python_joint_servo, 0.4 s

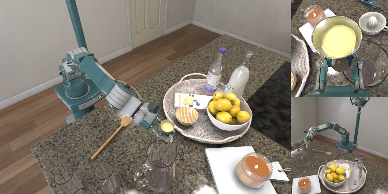R joints 7 47 42 -141 -36 -36, 834 -31 269, 85 27 -45, 23 -96 -14, 21. Base. Camera 1030 -324 776, -52 50 -70, 70 71 -1
arm.servo_j([0.131, 0.812, 0.741, -2.456, -0.636, -0.625])
arm.gripper.move(0.021)
base.move(0.000, 0.000, 0.000)

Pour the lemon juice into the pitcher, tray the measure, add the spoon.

arm.servo_j([0.127, 0.813, 0.761, -2.417, -0.618, -0.518])
arm.gripper.move(0.015)
